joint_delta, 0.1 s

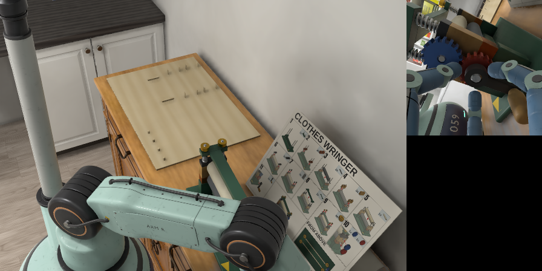R joints 49 69 89 48 104 17, 349 -149 91, 9 100 -3, -7 -3 -100, 37, tips 0 -25 146, 22 14 146, -24 15 146. Torso joints 322. Base. Camera -49 -650 1061, 33 67 -67, 90 -44 1

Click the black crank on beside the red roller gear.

R521511456485525517509t500493501i505502501m496501501 B500500500
